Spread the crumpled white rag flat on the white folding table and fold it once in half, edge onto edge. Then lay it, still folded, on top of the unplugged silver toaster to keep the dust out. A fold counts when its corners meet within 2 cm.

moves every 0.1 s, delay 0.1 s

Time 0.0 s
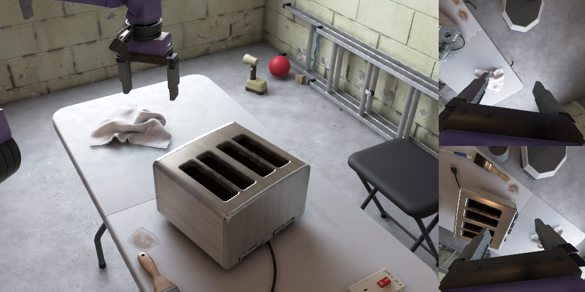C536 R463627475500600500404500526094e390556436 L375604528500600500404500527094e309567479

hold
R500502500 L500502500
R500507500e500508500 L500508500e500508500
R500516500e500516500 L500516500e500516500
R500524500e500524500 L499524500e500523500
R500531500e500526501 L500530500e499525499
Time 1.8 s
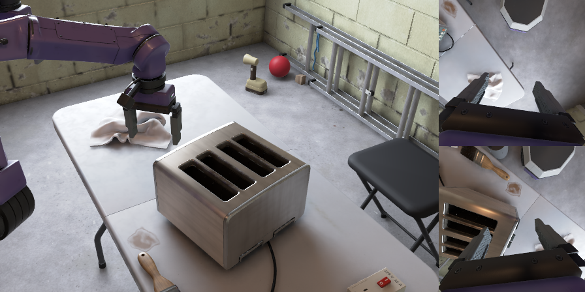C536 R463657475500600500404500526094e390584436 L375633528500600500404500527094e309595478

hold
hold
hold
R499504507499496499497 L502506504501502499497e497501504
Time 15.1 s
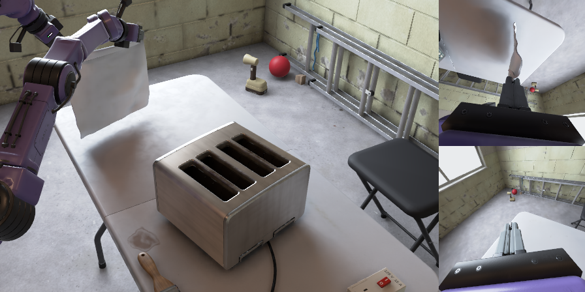C536 R438650607531545584594500465004e409621478 L392651569539586532436500577004e308609496

hold
hold
hold
hold
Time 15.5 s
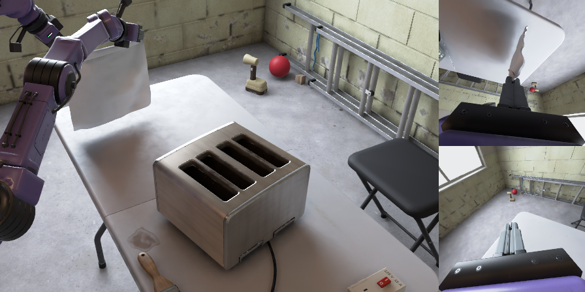C536 R438650607531545584594500465004e409621478 L392651569539586532436500577004e308609496

hold
hold
hold
hold
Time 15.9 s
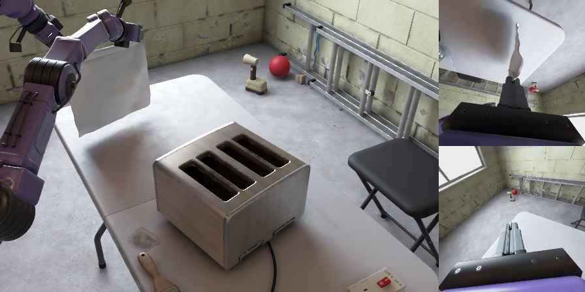C536 R438650607531545584594500465004e409621478 L392651569539586532436500577004e308609496

hold
hold
hold
hold
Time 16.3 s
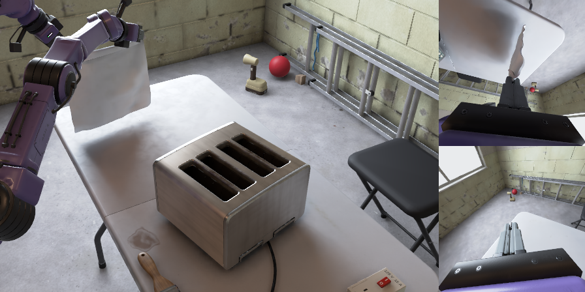C536 R438650607531545584594500465004e409621478 L392651569539586532436500577004e308609496

hold
hold
hold
hold
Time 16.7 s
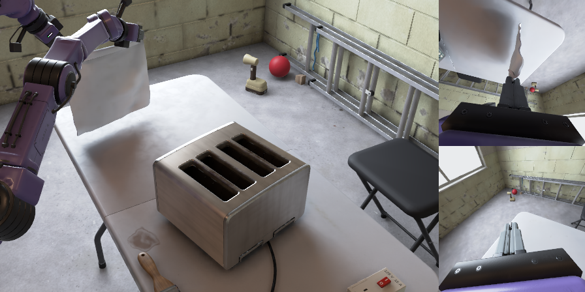C536 R438650607531545584594500465004e409621478 L392651569539586532436500577004e308609496

hold
hold
hold
hold
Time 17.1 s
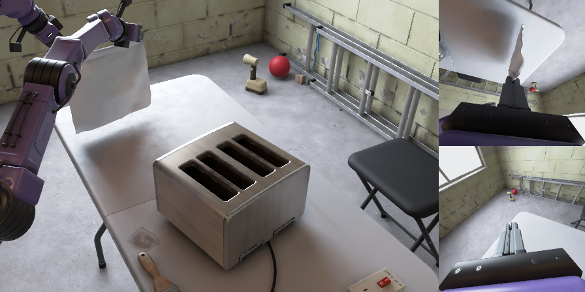C536 R438650607531545584594500465004e409621478 L392651569539586532436500577004e308609496

hold
hold
hold
hold
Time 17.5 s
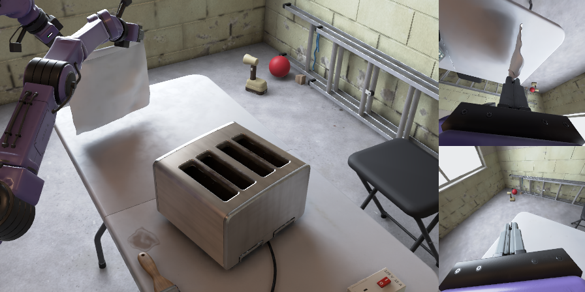C536 R438650607531545584594500465004e409621478 L392651569539586532436500577004e308609496

hold
hold
hold
hold
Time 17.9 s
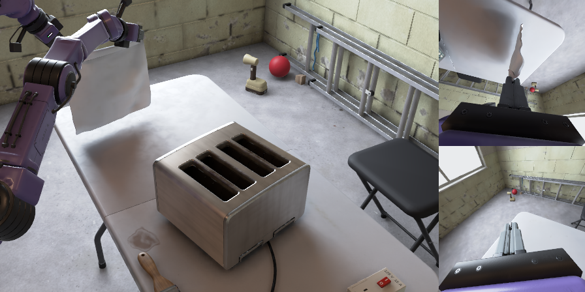C536 R438650607531545584594500465004e409621478 L392651569539586532436500577004e308609496

hold
hold
hold
hold
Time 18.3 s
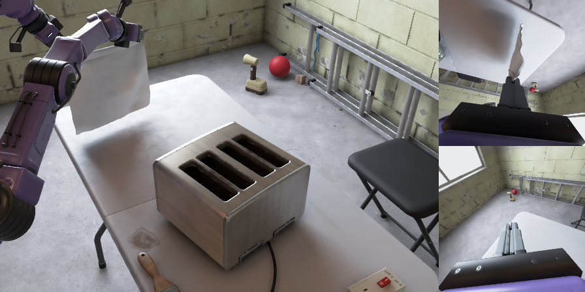C536 R438650607531545584594500465004e409621478 L392651569539586532436500577004e308609496

hold
hold
hold
hold
hold
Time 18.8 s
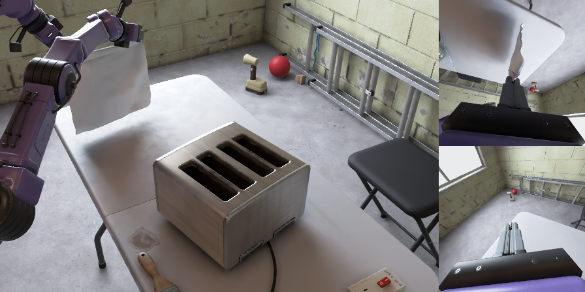C536 R438650607531545584594500465004e409621478 L392651569539586532436500577004e308609496

hold
hold
hold
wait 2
Le496503505
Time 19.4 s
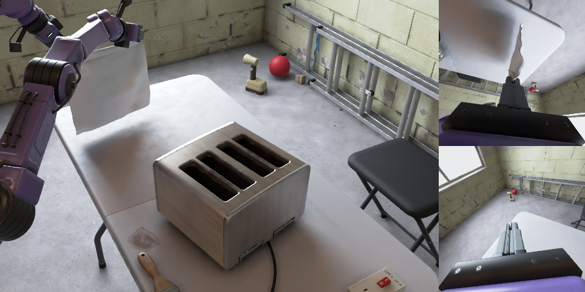C536 R438650607531545584594500465004e409621478 L392651569539586532436500577004e308609496

Le492507511
Le487511516
Le487514518
Le488516519
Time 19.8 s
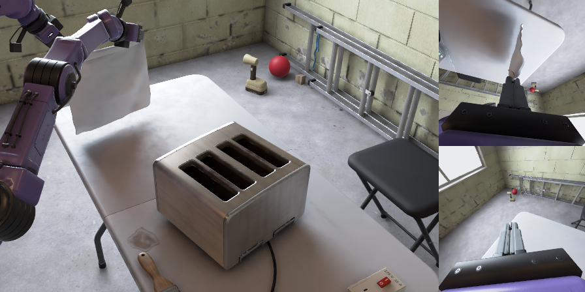C536 R438650607531545584594500465004e409622478 L392651568539587532436500577004e306610499

Le490518518
Le492520518
Le493521517
Le495523516
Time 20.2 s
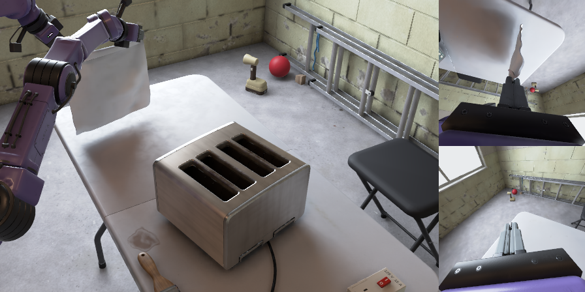C536 R438650607531546584594500465004e409622478 L393651568539587532436500577004e302616505

Le497524515
Le499526514
Le501526512
R502504501 L500503499e501525510
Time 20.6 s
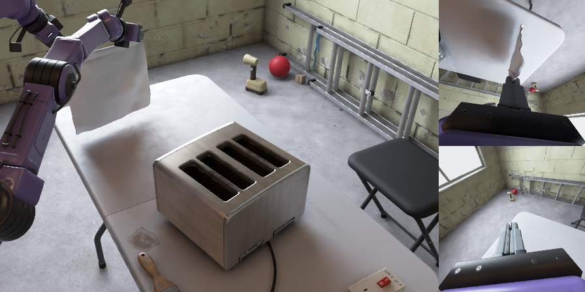C536 R438650607531545584594500465004e409622478 L392651568539587532436500577004e301624510

R505512501499502501500 L500511496e495522509
R510522500497504502500 L502521492501501499500
R517533496495506503500 L506532486501502498500
R522539490493507504500 L510538481502503498500
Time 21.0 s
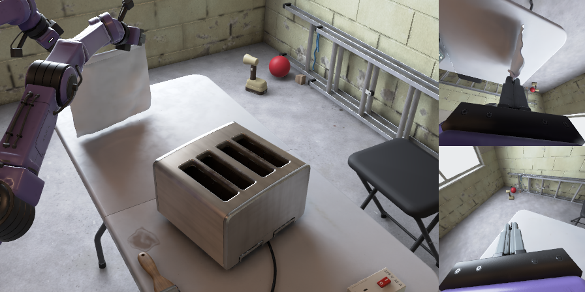C536 R439654607532548582593501463004e410623479 L393656567540586533436500577004e300632514

R527543481492508505500 L516542475501503498500
R531544475492510505500 L520542470501503498500e496519506
R533543471492510505500 L523542467501503498500
R532543469492510505500 L524541466501504498500
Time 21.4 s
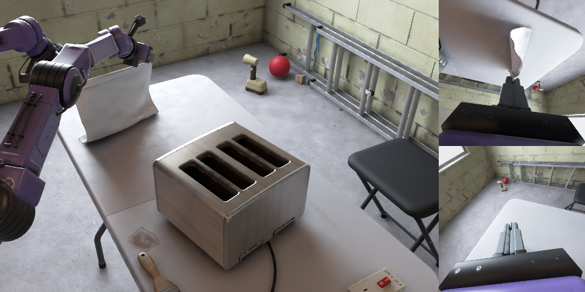C536 R447669601535558574589504455004e412624479 L399670560544583534439500579004e296637516

R532542468492510505500 L525541466502504498500
R532542467492511505500 L525540465501504497500e508515500
R532542467491511504500 L526540464502504497500e510516499
R531542467491511505500 L526540464501504497500e514517498
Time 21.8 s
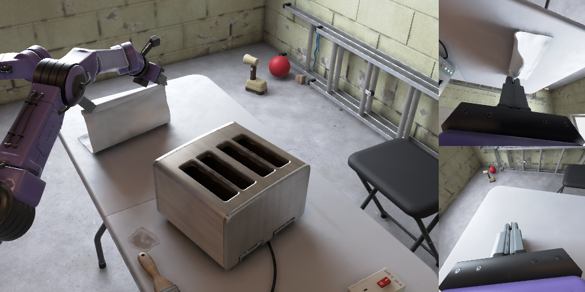C536 R456683590538567564584505446004e415621477 L408684549548581534442500581004e298643517

R531542467491510505500 L526540465501504497500e516516497
R530541467492510505500 L527540464501504497500e517519496
R531541466492510505500 L527539464502504497500e521518494
R530539465492510505500 L528537463502504497500e522519492
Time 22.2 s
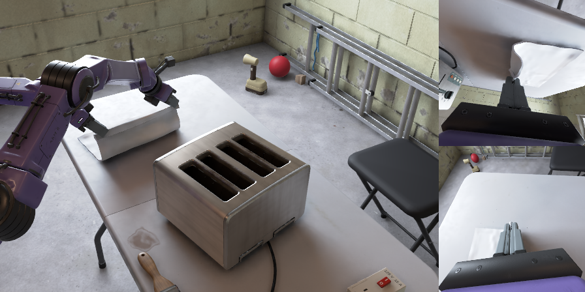C536 R465697578539576552577504436004e419622476 L418697538552578534445501583004e304649516

R532537463492510505500 L529535462502504497500e525517490
R531532462492510505500 L530530462502504497500e526516487
R530527464492509505500 L528525463502504497500e524514487
R526520468493508504500 L525518467e521513487
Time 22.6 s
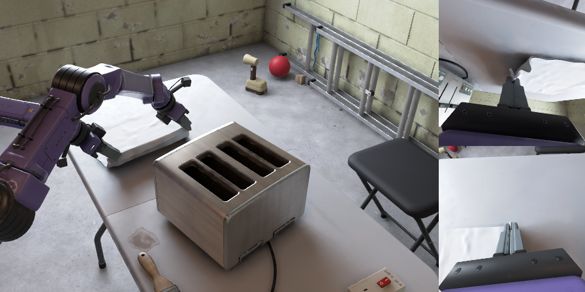C536 R475709566539583541570502428004e425624475 L428709526556575534448500585004e312655512

R520514475495506503500 L520513474501502498500e519509488
R514510482496505502500 L514510481
R508512490 L507511489
R503515496499502500540 L501514495500502499540
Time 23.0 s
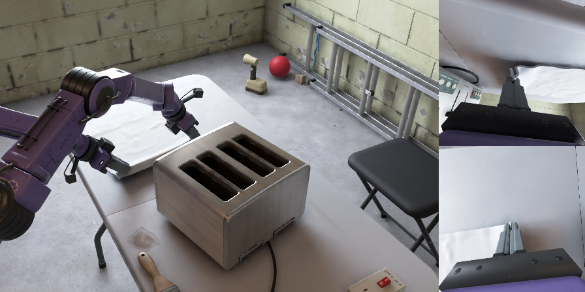C536 R482714558538586533565500424004e430625473 L434714518558574534449500586004e319658508

R500512500500501500540 L499511499500501499540
R500507501500501500534 L499506500500501500531
hold
R500500499
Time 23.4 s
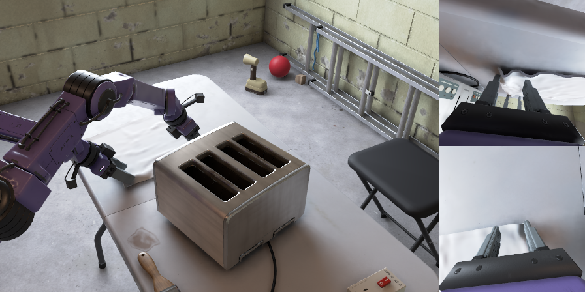C536 R482718558538587532564500423050e430627474 L434717517559573534450500587050e320660507

hold
hold
hold
hold
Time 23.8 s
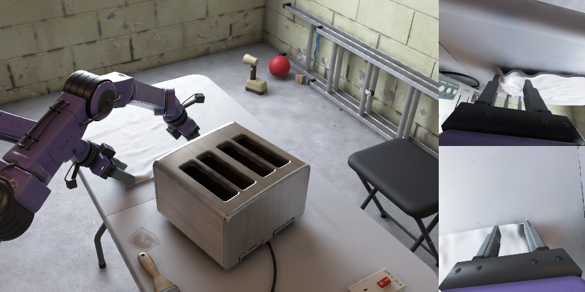C536 R482718557538587532564500423050e430628474 L434717517559573534450500587050e320660507

hold
R500497500500500500495 L500497500500500500495
R500489499 L500490499
R502482497500500500495 L502482498500500500492
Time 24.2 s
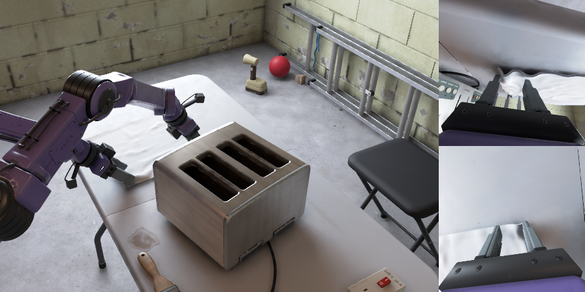C536 R482717557538587532564500423045e430628474 L434717517559573534450500587045e320660507

R505478493 L505478494e501493499
R507481491 L506481491e505493497
R506488493 L505488493e505496497
Le501498499
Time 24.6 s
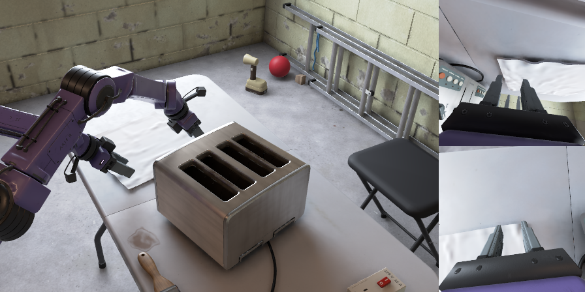C536 R484711555538587532564500423040e431623471 L436710515559573534450500587040e321657507

Re497500501 L501499499
L500501500
hold
hold
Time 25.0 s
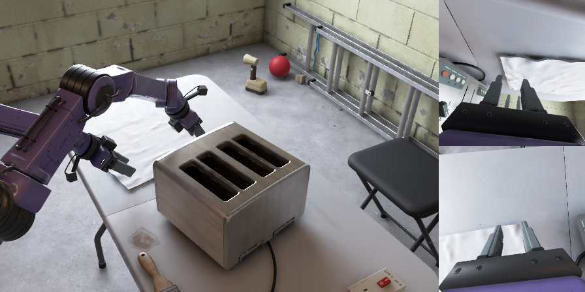C536 R484710555538587532564500423040e430623471 L436709515559573534450500587040e322656506

hold
hold
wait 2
R500508499 L502508500500500499500
R500517499 L504517500
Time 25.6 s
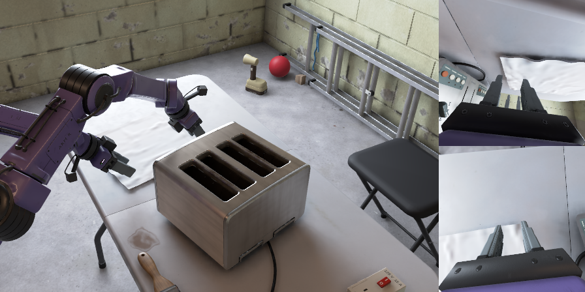C536 R484710555538587532564500423040e430622471 L436709515559573534450500587040e322656506

R500525498 L505525500501500499500
R501526498 L505525501501500499500e505515495
R501520498 L502521500e502514497
R500513499 L501513500
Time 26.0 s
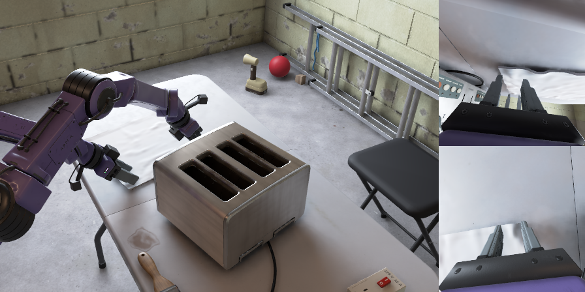C536 R484718554538587532564500423040e431626472 L438717515560572534450500587040e323660505

R500506500 L500507500
hold
hold
R500503499500500500490 L500503500500500500490
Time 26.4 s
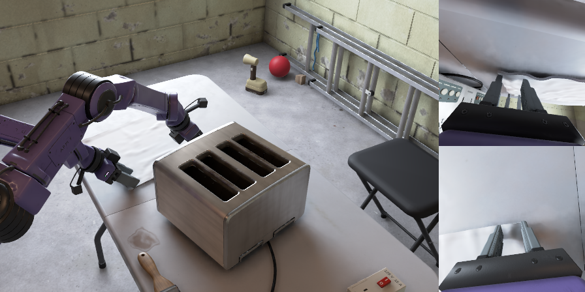C536 R484720554538587532564500423040e431628473 L438719515560572535450500587040e324662505

R500503499500500500490 L500503500500500500490
R500503500499500500490 L500503501500500500490
R500503500499500500490 L500503501499500501490
R500503500499500500490 L500503501499500501490
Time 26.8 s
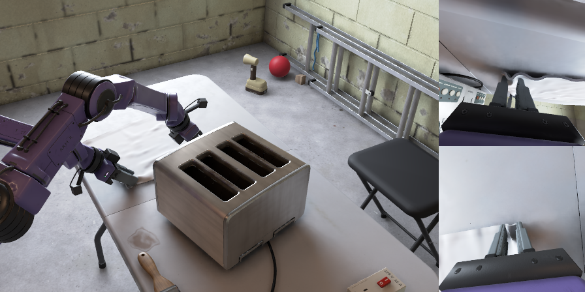C536 R484720554539586532564500423020e430627473 L438719515561571535450500587021e323662505

R500503500500500500490 L500503501499500501490
R501503500500500500494 L500503500500500501490
R501503500500500501495 L500503500500500501495
L500503500500500500495
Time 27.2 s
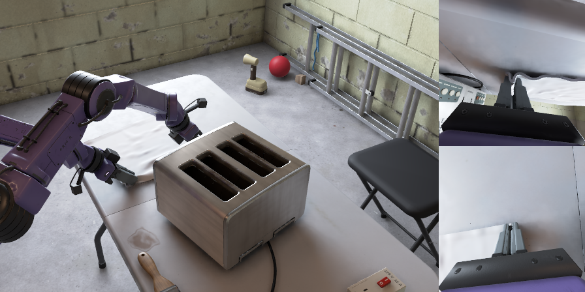C536 R484720554539586533564500423006e430627473 L438719515561572535450500587005e323662505

hold
R500503500499500500500
R500503500499500500490
L500503501499500501490
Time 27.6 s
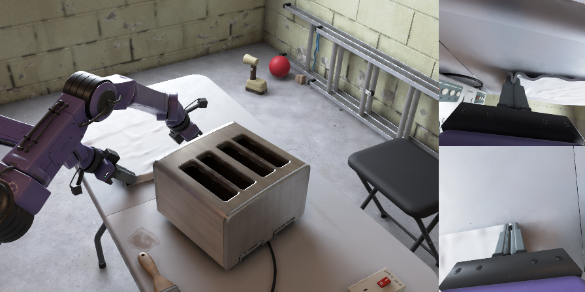C536 R484720554538587532564500423005e431628473 L438719515561571535450500587005e323662505

hold
R500502501
R498498504500499499500 L497498504499499501500
R494491508501498499500 L493492508499498502500
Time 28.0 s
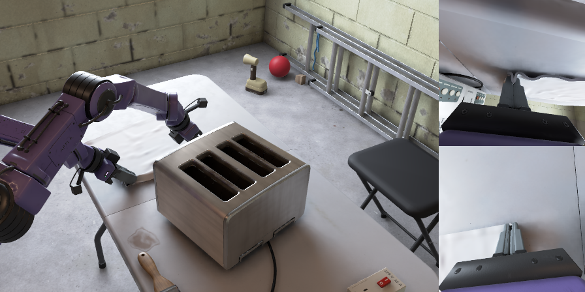C536 R484720554538587532564500423005e431628473 L438719515561572534450500587004e323662505

R488481515502497498500 L488482515498497503500
R483470520503497497500 L484472518498497504500
R479461524504496496500 L480464523497496504500e486481512
R476457527505496495500 L477460526496495505500
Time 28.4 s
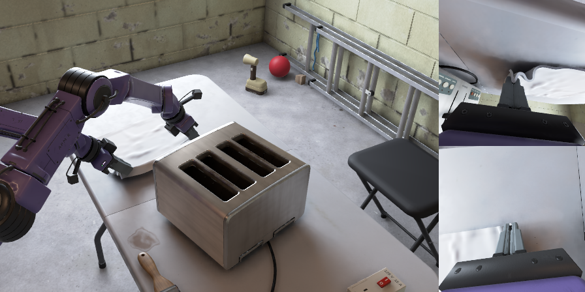C536 R480713559539585535566500425005e428625473 L434713520557574535448500585004e321658507

R474458531505495495500 L474460529496495505500
R471462534505495495500 L473463531496495506500e481483510
R468474537505495495500 L470476535496495506500
R465490540505495495500 L468491538496495506500
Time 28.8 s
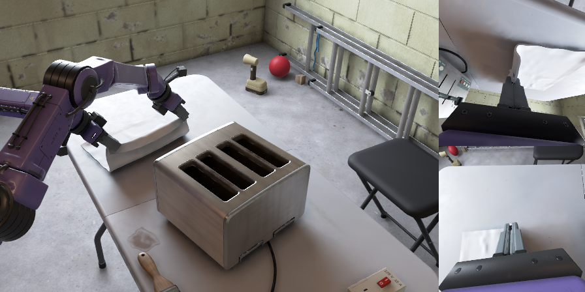C536 R471699570542580542571500429005e421621474 L425699530551579534443501582004e314651511

R466511540505495495500 L467511539496495506500
R468525538506494495500 L469524537496494505500e484511507
R472531532506495495500 L472531532496494505500e488517506
R476531527505495496500 L476531526497495505500e491515504
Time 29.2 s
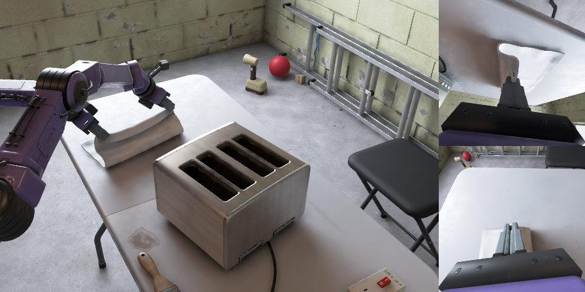C536 R459702584544575549575500433005e414628481 L414703543543584533438501579004e308651514

R481523522504496497500 L482524521498497504500e494510503
R486519516503497498500 L486520515499497503500
R492511509 L492512509
R496505504
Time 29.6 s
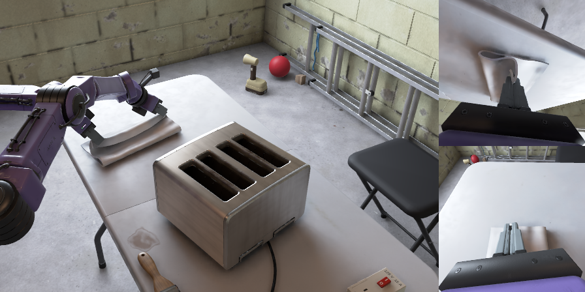C536 R453711591544571554577500437005e410640485 L408711550538586533435500576004e305656515

hold
hold
R501500500
hold
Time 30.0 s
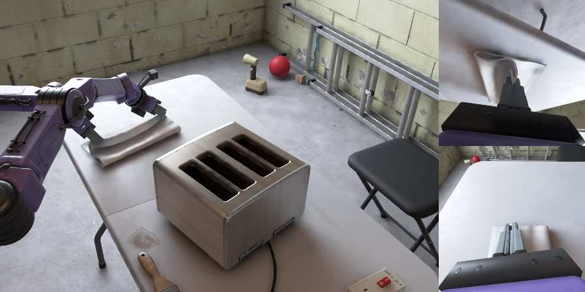C536 R452711591544571555577500437005e409642485 L408712551538587533435500576004e305656516

hold
hold
hold
hold
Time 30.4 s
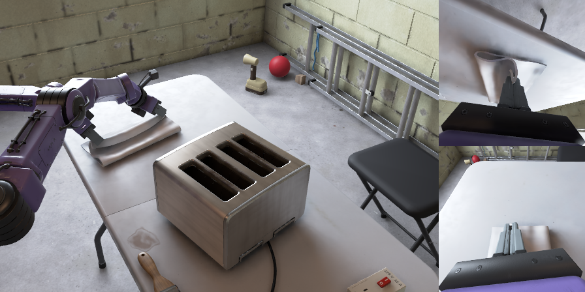C536 R453711591544571555577500437005e409642485 L408712551538587533435500576004e305656515

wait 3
R497505502500498499500 L497506501
R495511504500497499500 L495511503
R493515505500496499500 L494515505
R494513505500497500536 L494513505499500500536
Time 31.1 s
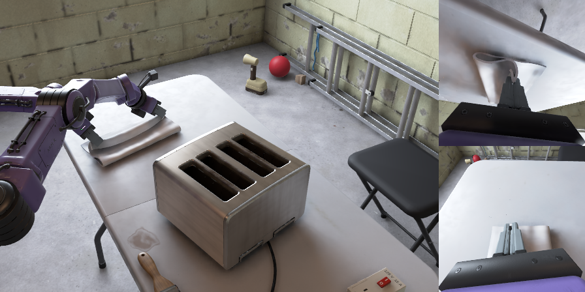C536 R452713592544571555578500438005e409643485 L407713551538586533435500576004e305657516

R496508503 L496509503
hold
hold
R500500500501499500500 L499499501
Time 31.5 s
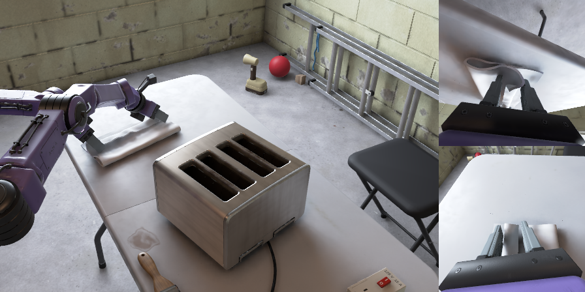C536 R450716593542571556580500440041e409647486 L406717552538587532435500576040e304658516

R496496504502497499500 L496495504
R492492509504495497500 L492491509
R486488514506494496500 L488489514e488499503
R484488516507493496500 L485489517
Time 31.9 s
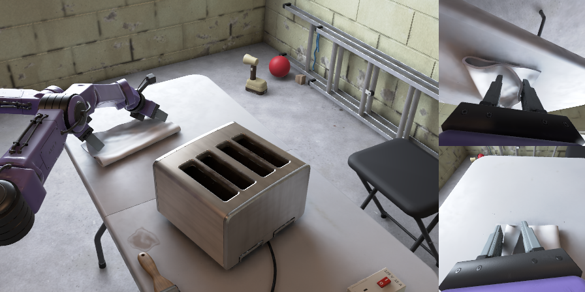C536 R449715594542569559582500442041e409646486 L405716554538587532435500576040e303657516

R483490517507492496500 L484491518
R486492515506493496500 L486491516
R491491510504497498500 L491487510
R496488503501502500503 L495480504
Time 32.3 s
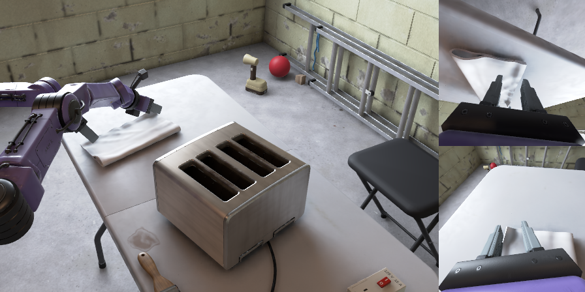C536 R444712600540562567586500449041e406646486 L400712560538587532435500576040e299657518

R503484496498506502500 L495471497e493488502
R508483491496508503503 L491466491
R514487485495510504500 L481469481
R518494480495511504500 L472476473
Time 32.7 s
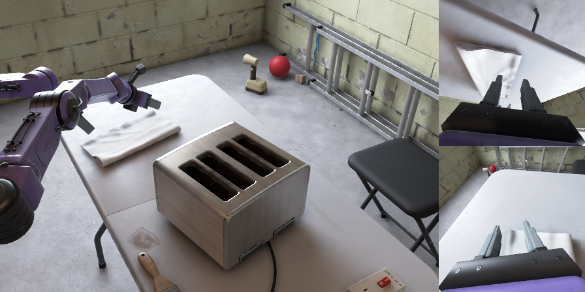C536 R444707600542563565584501446047e405644486 L397704560538587532435501576040e296653518

R519500478494511504500 L466484467e458485504
R519502478495510503504 L465487467e459488502
R517503481495509503500 L470490471e465491500
R514503484496508502500 L476492477e473491499
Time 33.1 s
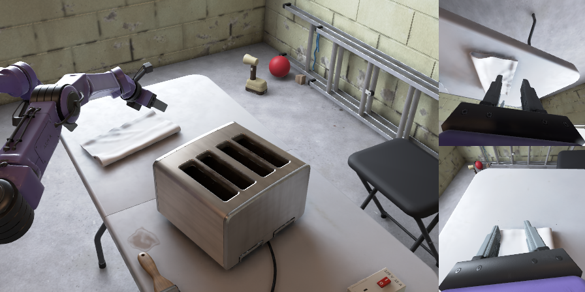C536 R450706593546569555576501435051e407640485 L387697550538586533435500576040e283647520

R509502490 L485496485e485494499
R504501495499502501500 Le494499500
hold
hold
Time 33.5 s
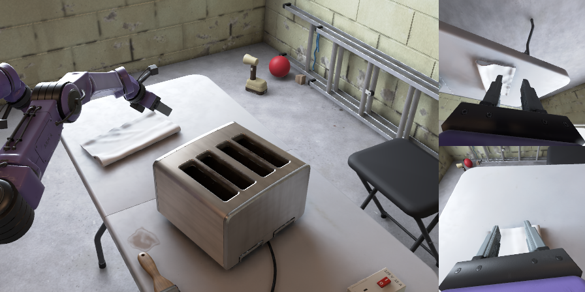C536 R454707589549572550572500430051e408638485 L380694544538587533435500576040e276645520

hold
R500510500499499500500
R499521500499497500500
R500530500499496501500
